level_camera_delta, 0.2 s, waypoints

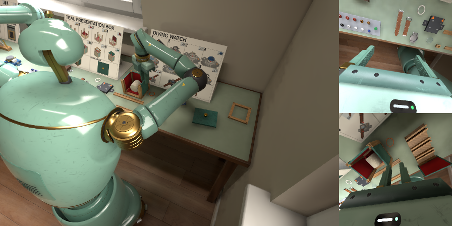R -113 608 744, -1 100 0, 70 1 -71, 22. L -563 540 812, 0 100 0, 91 0 -42, 110. Base. Camera 749, 1 76 65, 100 -2 0

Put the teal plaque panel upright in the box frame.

R510497465499533499503 L500500500500500500500 B500500500
